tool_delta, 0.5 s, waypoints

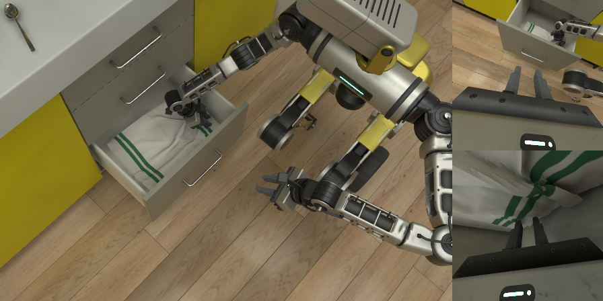R 33 1589 802, 56 83 8, -13 0 99, 22. L 182 1205 417, -61 70 37, 52 0 86, 28. Camera 1765, 6 92 39, 100 -6 0

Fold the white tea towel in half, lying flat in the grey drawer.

R502500504500500500500
